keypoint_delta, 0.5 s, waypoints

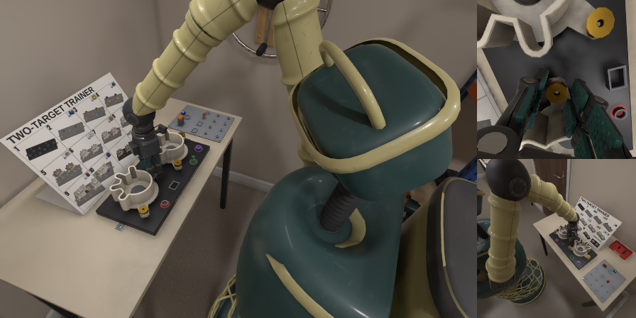R -239 659 593, 0 100 0, 64 0 -77, 33. Base. Camera 737, 7 70 71, 100 -9 0

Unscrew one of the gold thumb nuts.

R500501500521500475479500526 B500500500
